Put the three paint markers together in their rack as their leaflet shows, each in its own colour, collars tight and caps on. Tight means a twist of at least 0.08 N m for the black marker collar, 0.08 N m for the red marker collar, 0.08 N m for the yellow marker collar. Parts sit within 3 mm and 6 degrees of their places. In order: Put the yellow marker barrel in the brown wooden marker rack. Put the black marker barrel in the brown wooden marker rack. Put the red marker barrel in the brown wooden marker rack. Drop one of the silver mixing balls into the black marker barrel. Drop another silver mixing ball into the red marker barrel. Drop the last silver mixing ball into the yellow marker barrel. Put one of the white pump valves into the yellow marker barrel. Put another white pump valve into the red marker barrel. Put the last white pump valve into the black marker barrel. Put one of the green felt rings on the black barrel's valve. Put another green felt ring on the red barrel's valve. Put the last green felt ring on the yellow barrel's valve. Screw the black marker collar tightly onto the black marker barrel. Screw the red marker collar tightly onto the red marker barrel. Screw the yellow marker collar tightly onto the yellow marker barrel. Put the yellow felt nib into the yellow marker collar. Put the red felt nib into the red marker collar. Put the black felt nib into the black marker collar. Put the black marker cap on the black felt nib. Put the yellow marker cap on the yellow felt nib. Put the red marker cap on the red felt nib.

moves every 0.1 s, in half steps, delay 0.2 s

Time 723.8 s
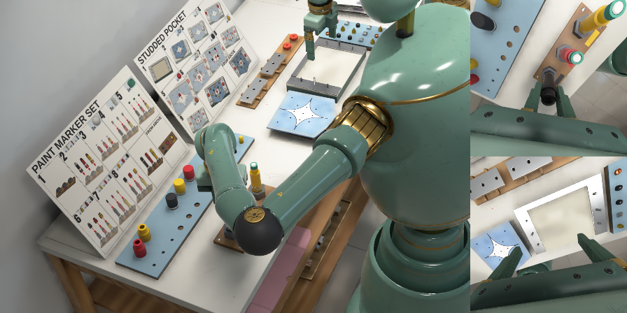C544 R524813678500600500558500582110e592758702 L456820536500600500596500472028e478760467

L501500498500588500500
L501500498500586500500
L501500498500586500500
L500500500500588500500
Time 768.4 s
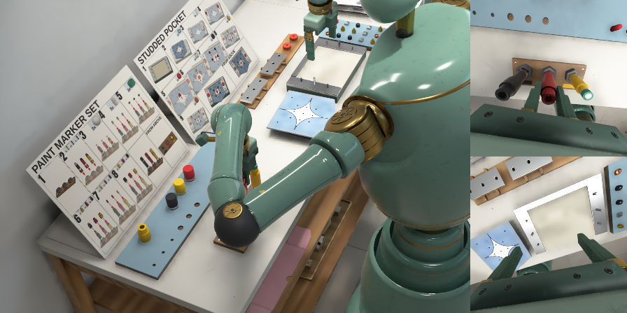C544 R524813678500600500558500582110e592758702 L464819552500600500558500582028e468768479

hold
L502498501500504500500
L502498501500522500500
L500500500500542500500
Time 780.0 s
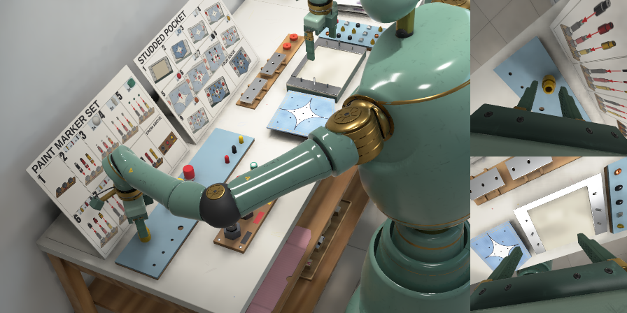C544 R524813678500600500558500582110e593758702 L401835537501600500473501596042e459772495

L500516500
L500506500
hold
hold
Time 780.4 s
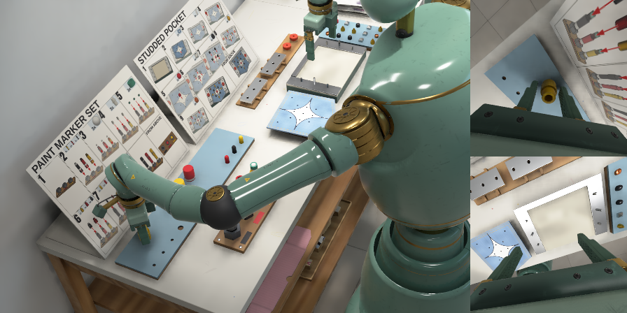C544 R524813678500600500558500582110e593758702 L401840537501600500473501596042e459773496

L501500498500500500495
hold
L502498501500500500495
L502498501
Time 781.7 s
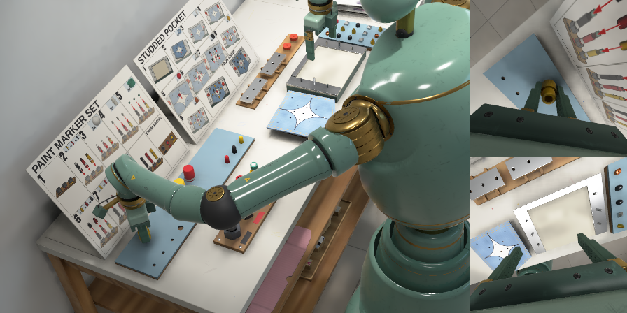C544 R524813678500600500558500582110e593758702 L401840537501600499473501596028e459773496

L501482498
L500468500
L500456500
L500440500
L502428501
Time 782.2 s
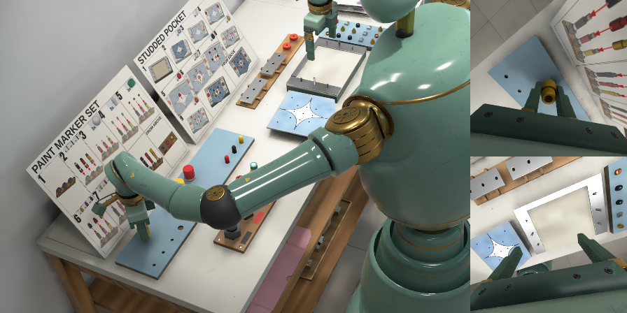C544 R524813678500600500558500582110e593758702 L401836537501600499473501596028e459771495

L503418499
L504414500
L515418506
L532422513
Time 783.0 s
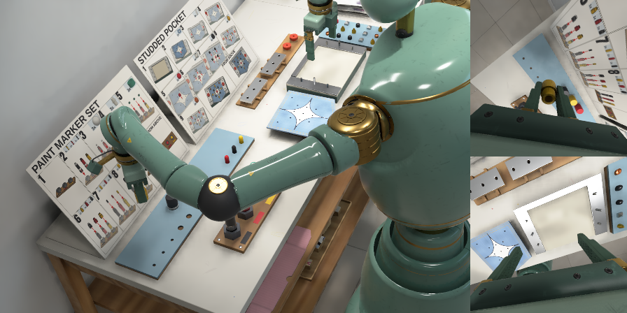C544 R524813678500600500558500582110e592758702 L409805541500600499473501596028e460760490

L584500534
L583502536
L582502535
L582502535
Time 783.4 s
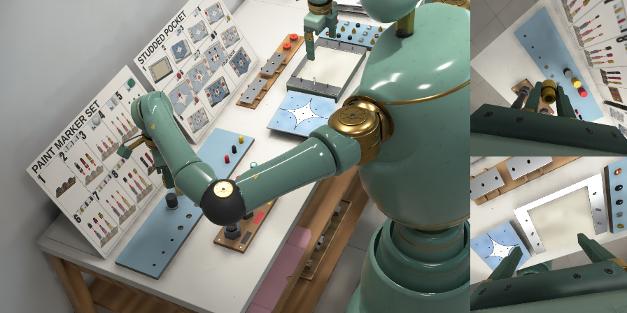C544 R524813678500600500558500582110e592758702 L427803548500600499473501596028e462759486

L583500536
L583500536
L583500536
L584500534
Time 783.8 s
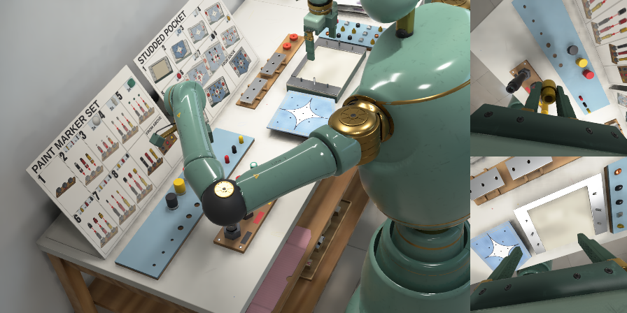C544 R524813678500600500558499582110e592758702 L444803556500600499473501596028e462758487

L583498536
L582502535
L571512529
L554522522
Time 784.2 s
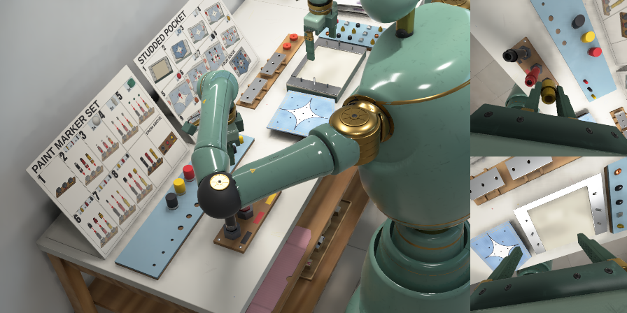C544 R524813678500600500558499582110e592758702 L462803563500600499473501596028e459757493

L530530512
L511532504
L504526500
L503516499
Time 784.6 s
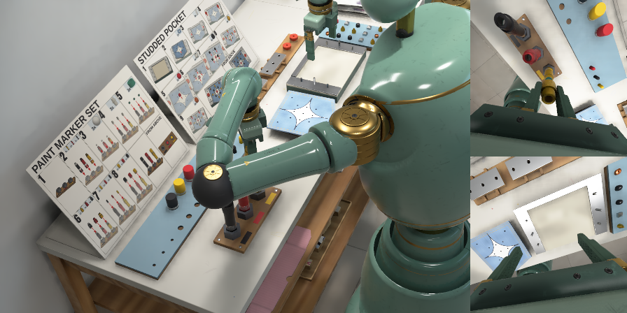C544 R524813678500600500558500582110e592758702 L472808567501600499473501596028e457759497

L501506498
hold
hold
hold
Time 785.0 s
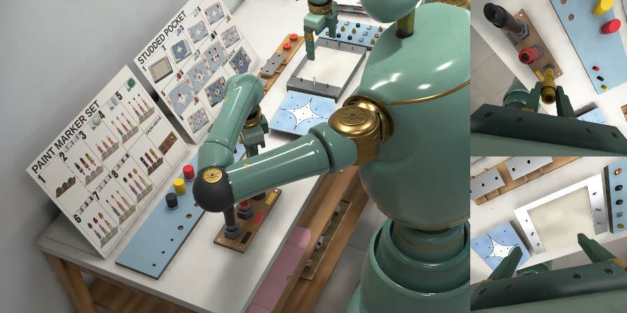C544 R524813678500600500558500582110e593758702 L472811567501600499473501596028e457761496

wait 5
L500502500
hold
L502502501
L502504501
L500504500
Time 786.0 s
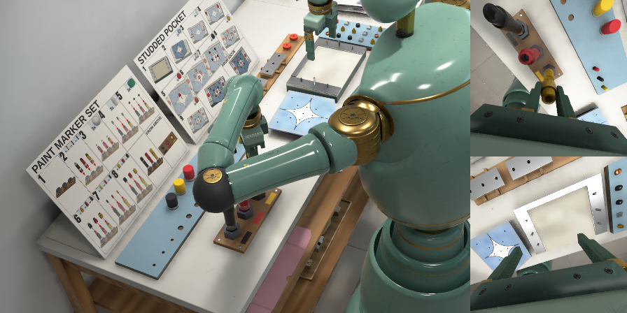C544 R524813678500600500558500582110e593758702 L472812567501600499473501596028e457761497

L500506500
L501506498
L501508498
L500508500
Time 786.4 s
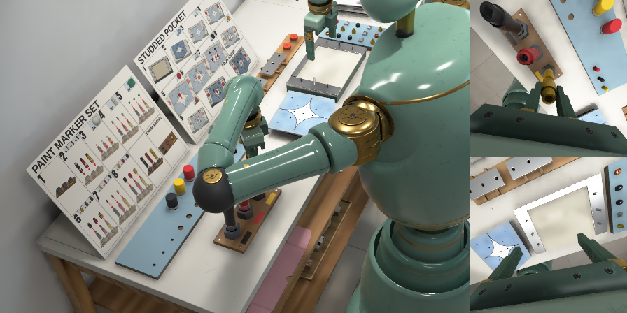C544 R524813678500600500558500582110e593758702 L472813567501600499473501596028e457762497

L500510500
L503510499
L503510499
L500508500
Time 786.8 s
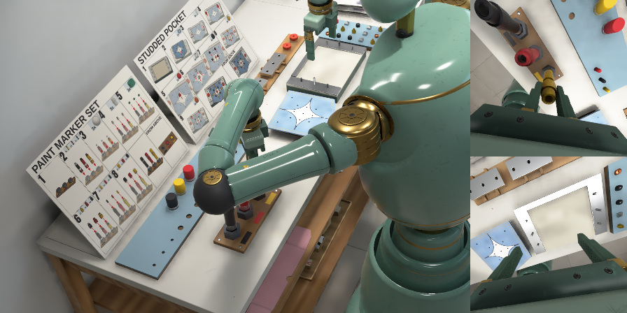C544 R524813678500600500558500582110e593758702 L472816567501600499473501596028e457763497

L500508500
L501508498
L501506498
L501504498
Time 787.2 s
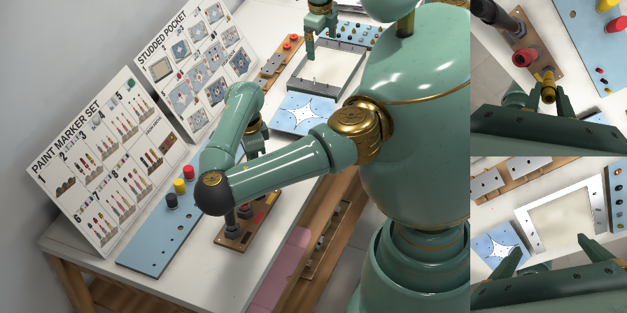C544 R524813678500600500558500582110e593758702 L472818567501600499473501596028e457764497

hold
L500504500500500500500
hold
hold
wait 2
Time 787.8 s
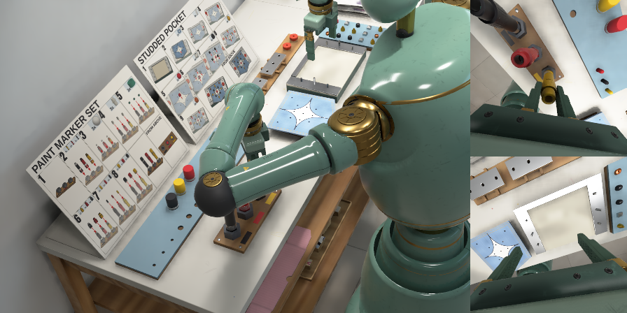C544 R524813678500600500558500582110e592758702 L472818567501600500473501596028e457764496

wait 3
L501506498500520500500
L501506498500546500500
L501504498500570500500
L500504500500590500500
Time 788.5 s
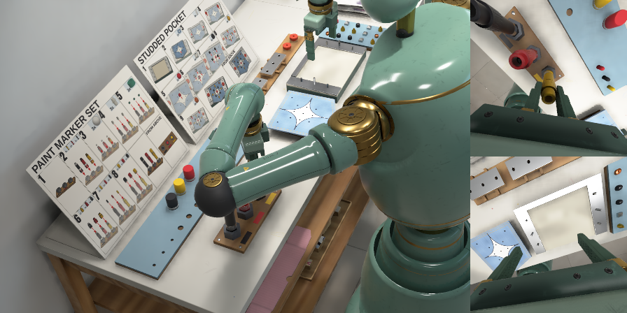C544 R524813678500600500558500582110e593758702 L472818567501600500489500599028e457765496

L500504500500598500500
L501504498500600500500
L501506498500598500500
L500506500500598500500
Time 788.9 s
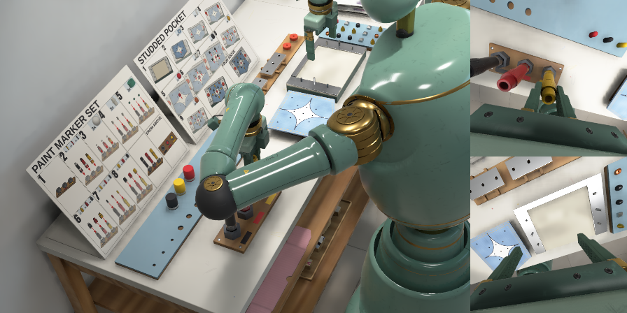C544 R524813678500600500558500582110e593758702 L472818567501600499557500582028e458767496

L500506500499600502500
L498504499499600502500
L499504497500598500500
L499504497500600500500e504524500
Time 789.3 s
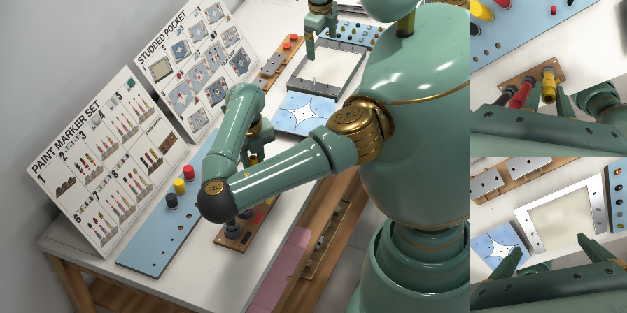C544 R524813678500600500558500582110e593758702 L472818568500600499598500521028e458770497

L500504500499598502500
L500504500499598502500
L500504500500600500500
L501506498500600500500
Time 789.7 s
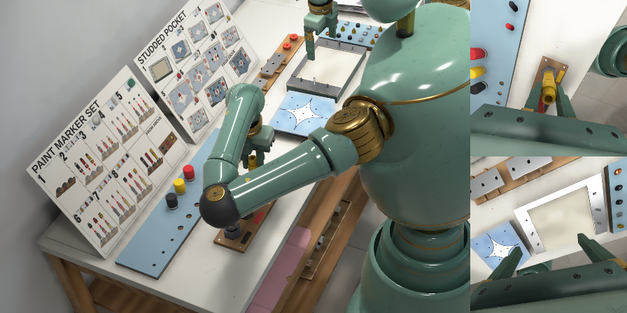C544 R524813678500600500558500582110e592758702 L472818567500600500586500449028e459774497

L501504498502600501500
L500504500502598501500e506526501
L500504500500600500500e506530506
L500504500500600500500
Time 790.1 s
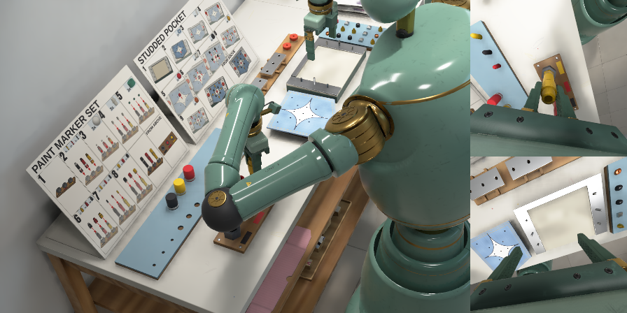C544 R524813678500600500558500582110e592758702 L472818567500600501528501404028e459778497

L500504500500598500500
L501504498502600501500
L501504498502600501500
L500504500500600500500
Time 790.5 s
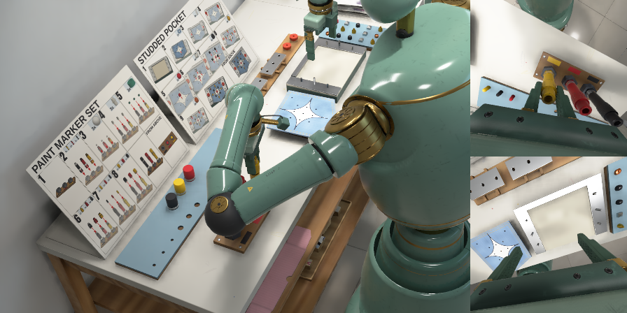C544 R524813678500600500558500582110e593758702 L472818567500600501454501411028e460782498

L500504500500600500500
L500504500500600500500e503510502
L501504498500598500500e500500500
L501504498500598500500e501502498
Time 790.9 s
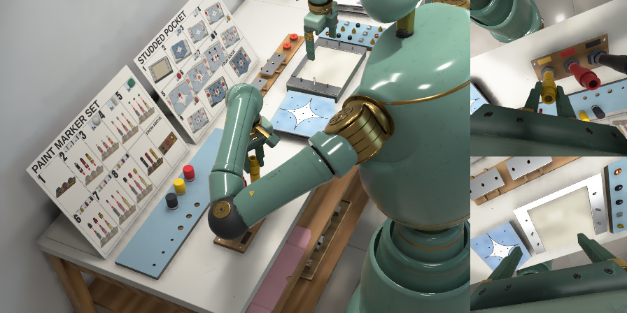C544 R524813678500600500558500582110e593758702 L472818567501600501406501467028e461785499

L500504500500598500500e500502500
L500504500500596500500
L501504498500580500500
L501504498500558500500
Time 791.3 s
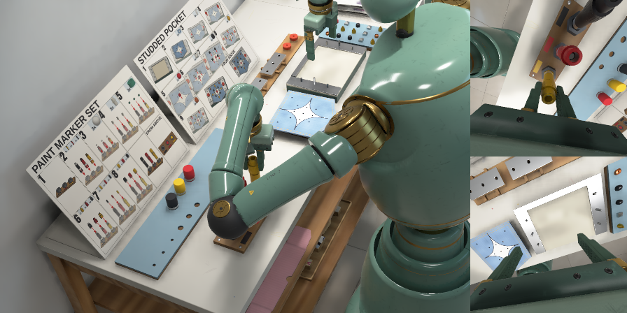C544 R524813678500600500558500582110e592758702 L472818567501600500408501539028e461786499

L500504500500530500500
L500504500500510500500
hold
hold
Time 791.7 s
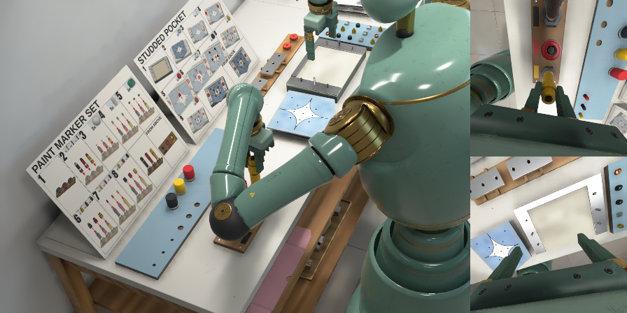C544 R524813678500600500558500582110e592758702 L472818567501600500422500562028e462788500

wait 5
L501504498500500500514
L501504498500500500511
hold
hold
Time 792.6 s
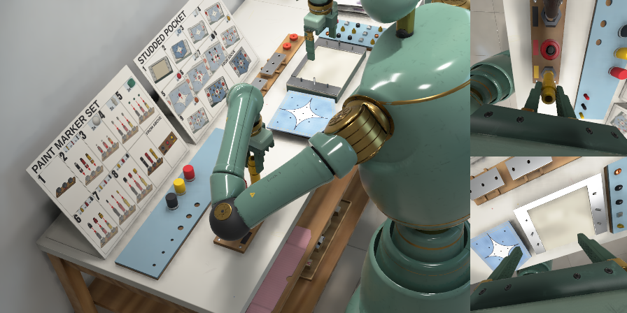C544 R524813678500600500558500582110e592758702 L472819567501600500422501562041e462788500

L500498500
hold
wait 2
L500498500500478500500
L500498500500452500500
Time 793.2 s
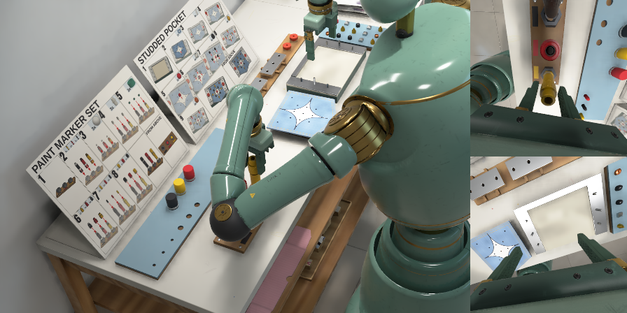C544 R524813678500600500558500582110e592758702 L472819567501600500422501562039e462788500

L501500498500426500500
L503500499500404500500
L503498499500396500500e494478494
L500498500500396500500e496482495
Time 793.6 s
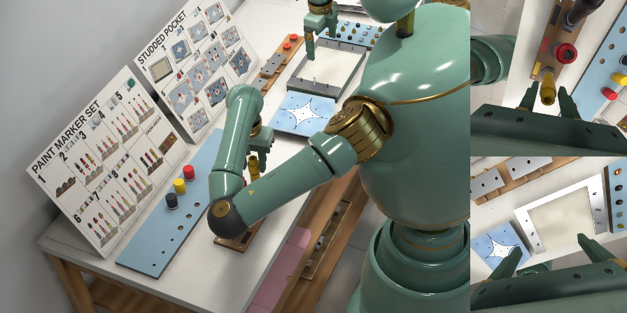C544 R524813678500600500558500582110e592758702 L472819567501600500401501513039e461783498

L500498500500396500500
L500498500500394500500
L502500501500394500500
L503500499500394500500
